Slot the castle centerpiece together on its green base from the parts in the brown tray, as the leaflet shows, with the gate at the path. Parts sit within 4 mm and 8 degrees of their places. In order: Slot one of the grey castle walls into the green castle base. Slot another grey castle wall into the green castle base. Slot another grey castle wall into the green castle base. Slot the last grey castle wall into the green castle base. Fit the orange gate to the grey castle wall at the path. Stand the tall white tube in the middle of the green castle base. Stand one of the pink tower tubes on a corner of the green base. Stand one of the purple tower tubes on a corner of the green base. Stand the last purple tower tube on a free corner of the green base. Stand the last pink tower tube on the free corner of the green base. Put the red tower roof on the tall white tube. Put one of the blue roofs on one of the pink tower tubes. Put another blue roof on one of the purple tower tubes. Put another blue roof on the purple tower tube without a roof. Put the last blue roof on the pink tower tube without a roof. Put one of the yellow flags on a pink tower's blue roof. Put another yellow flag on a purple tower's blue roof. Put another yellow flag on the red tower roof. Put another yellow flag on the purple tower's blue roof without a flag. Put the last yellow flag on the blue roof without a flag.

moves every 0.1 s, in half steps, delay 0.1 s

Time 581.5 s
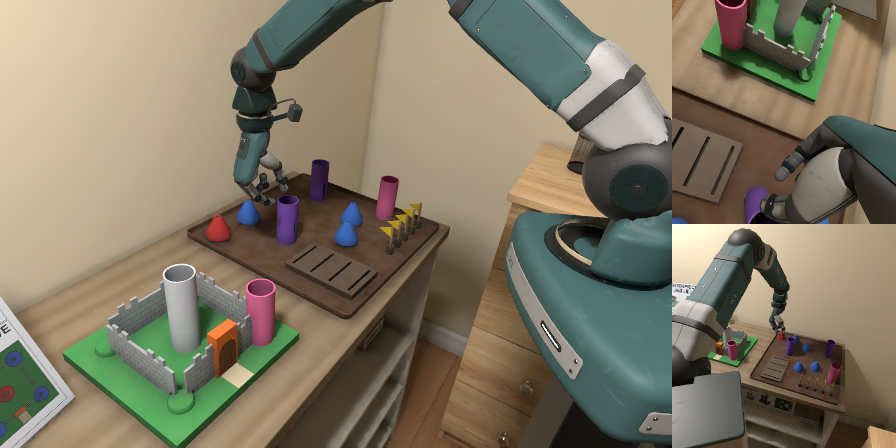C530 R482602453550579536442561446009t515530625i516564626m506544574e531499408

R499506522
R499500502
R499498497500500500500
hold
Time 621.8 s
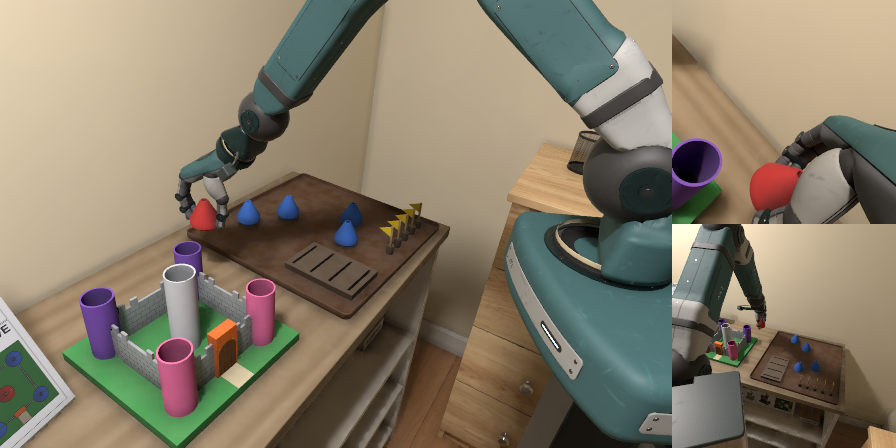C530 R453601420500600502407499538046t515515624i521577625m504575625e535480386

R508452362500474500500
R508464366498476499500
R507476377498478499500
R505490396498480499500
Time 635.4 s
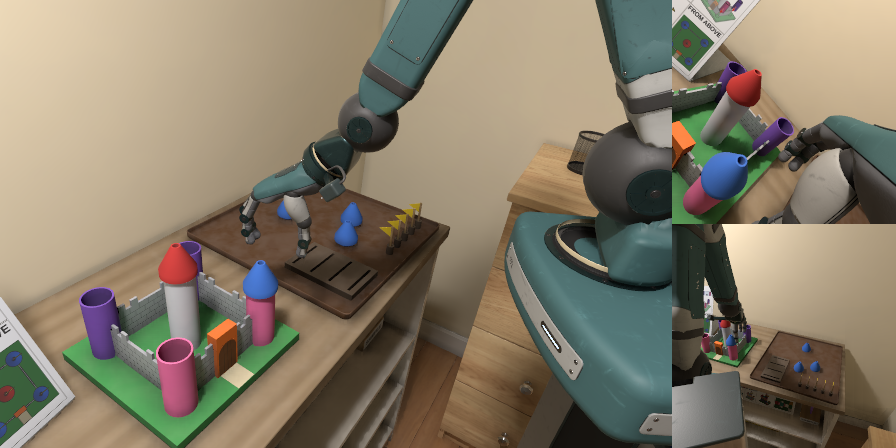C530 R491595401499600499409500541067t515506625i522588625m504588625e557464378

R557528628503534499500
R557534630503534499500
R557540630503532499500
R558544629504532497500
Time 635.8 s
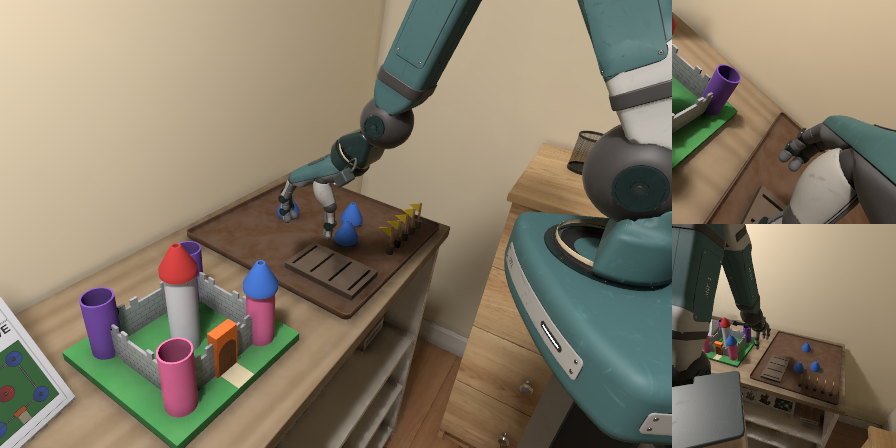C530 R500600423499600500419500559067t515506625i522588625m504588625e556467387

R559548627504530497500
R558552621503528499500
R553552612503526499500
R550550602501522498500
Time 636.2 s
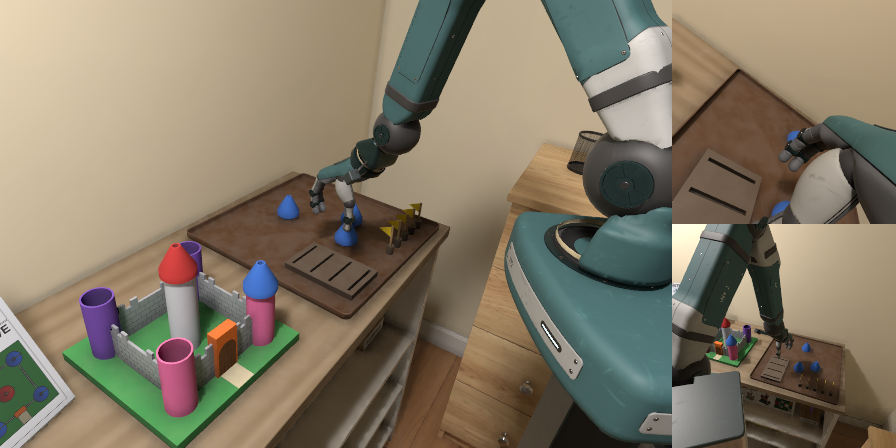C530 R512612450501600500435500576067t515506625i522588625m504588625e554477406

R543542584501518498500
R534534568503512499500
R521520541503506499500
R511508517
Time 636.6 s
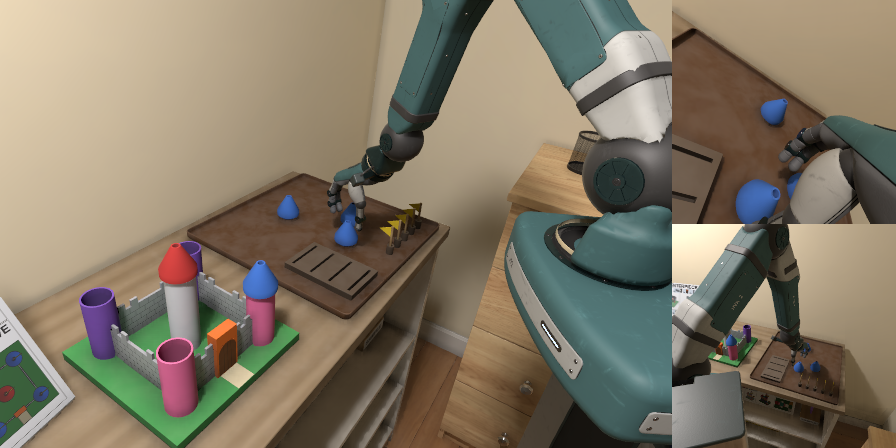C530 R519619464502600501443500582067t515506625i522588625m504588625e555484416

hold
hold
hold
hold
hold
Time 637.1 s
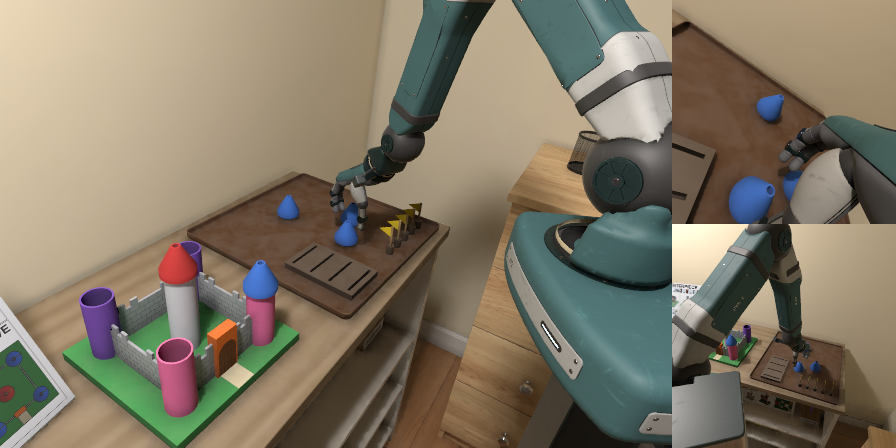C530 R520619464502600501443500582067t515506625i522588625m504588625e555484416

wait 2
R501524503
R501548503
R499558502
R500554500
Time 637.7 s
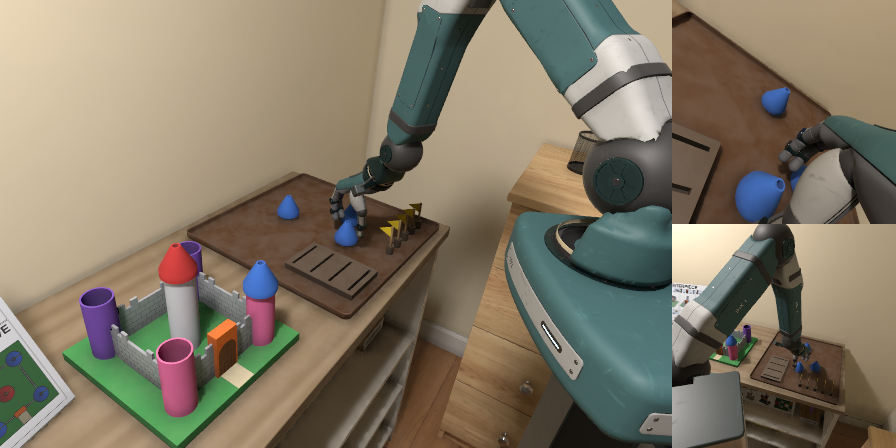C530 R520625465502600501443500582067t515506625i522588625m504588625e554488419

R501534498
R500516500
hold
hold
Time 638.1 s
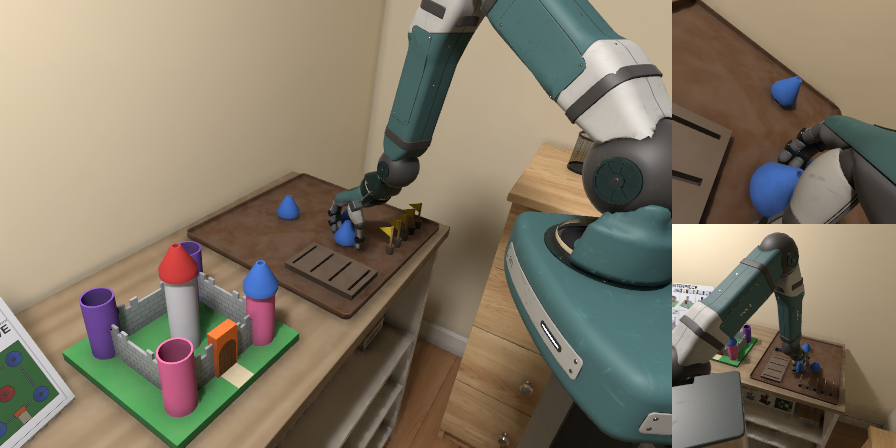C530 R519632465502600501443500582067t515506625i522588625m504588625e551494423

Rt501504500i500493500m500495500
hold
Rt500504500i500494500m500495500
Rt500504500i500495500m500495500
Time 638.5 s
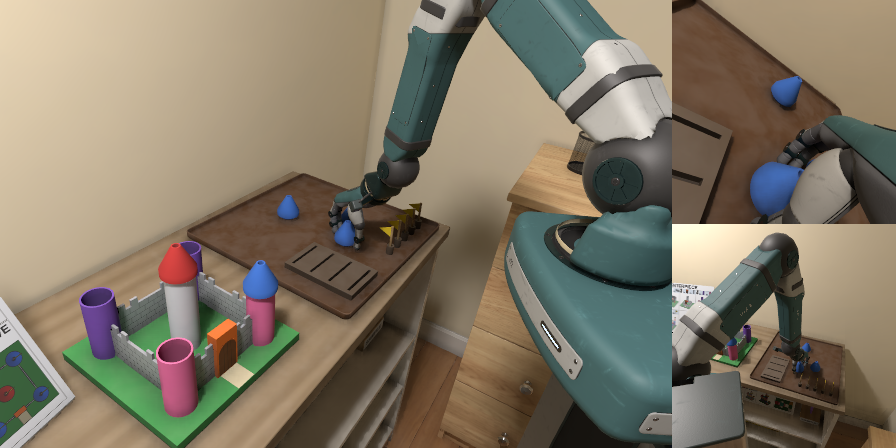C530 R519632464502600501443500582059t515509625i522582625m504584625e551494423

Rt500504500i500495500m500495500
Rt500504500i500495500m500495500
Rt500504500i500495500m500495500
Rt500499500i500501500m500495500
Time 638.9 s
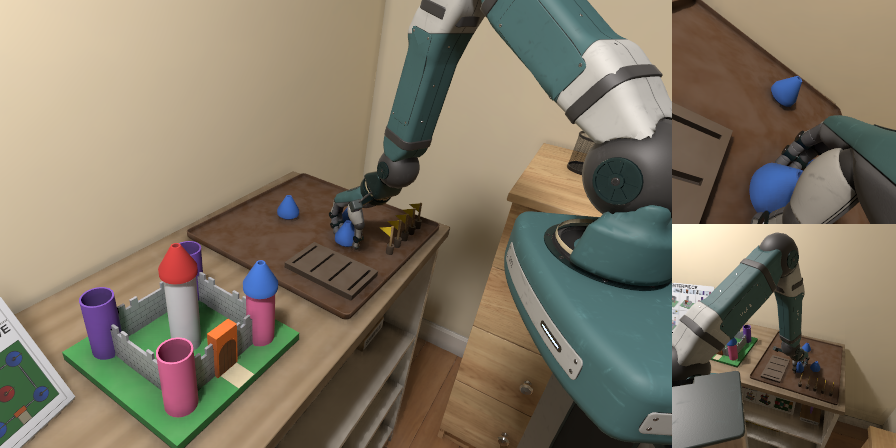C530 R519632464502600501443500582050t515513625i522577625m504578625e551494423

R500498500t500499500m500495500
R500488500m500495500
R500476500t500505500i499497500m500501500
R500466500t500508499i499496500m500501500
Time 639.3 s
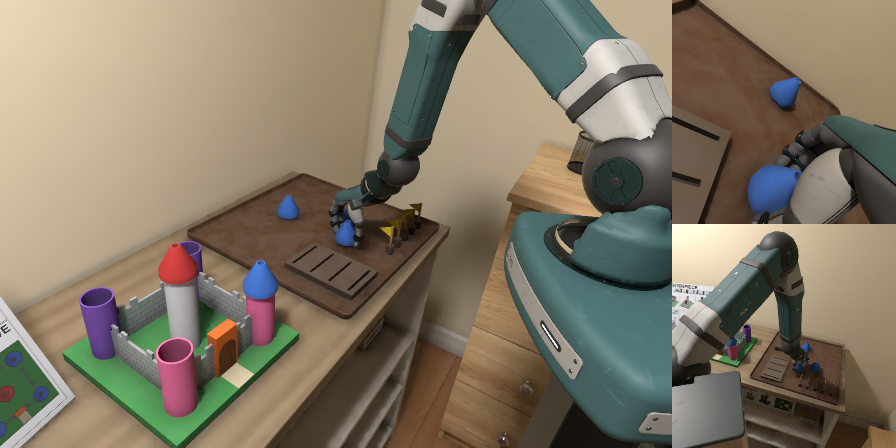C530 R519629464502600501443500582049t515511625i521577625m504574626e552492422

R500462500
R500474500i500496500m500497499
hold
hold
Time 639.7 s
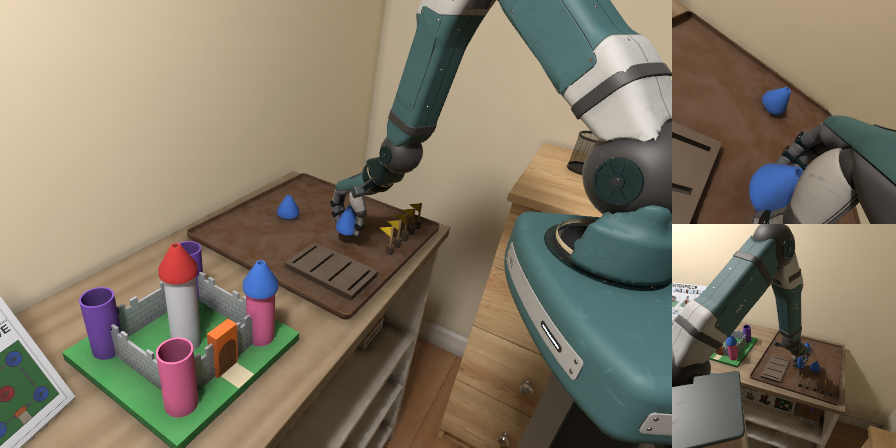C530 R520624464502600501443500582047t515514624i521576625m504575625e554488419

hold
R478486477500494500500
R453472452499486502500
R433462430499480502500
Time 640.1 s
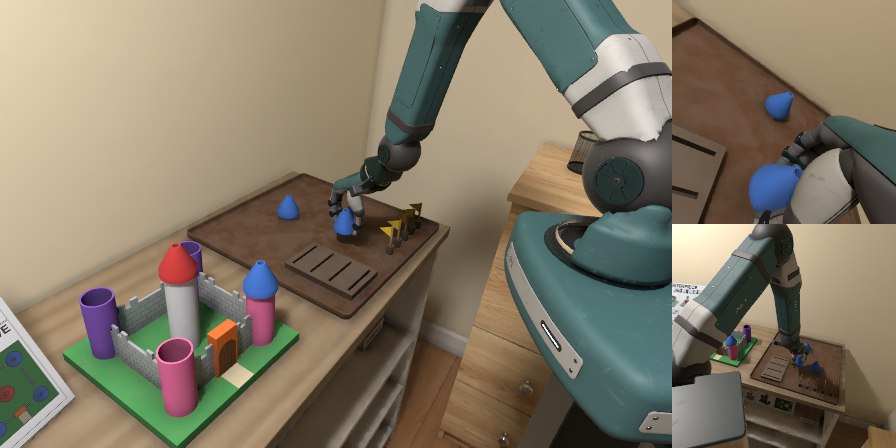C530 R515621460501600501439500579047t515514624i521576626m504575625e552485415

R422458420499476502500
R413456413499474502500
R407454407498474504500
R404454404498472504500
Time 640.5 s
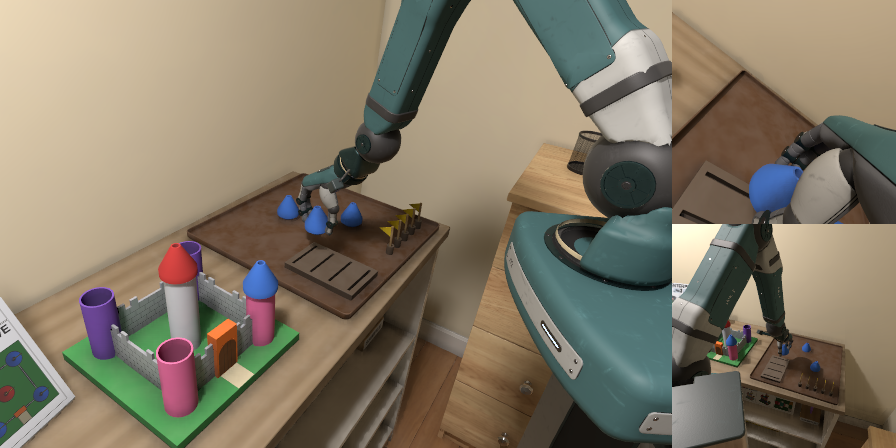C530 R501614446500600501427500569047t515514624i521576626m504575625e548480406

R402452403498472504500
R402454403498472504500
R403454401498474504500
R403454401498474504500
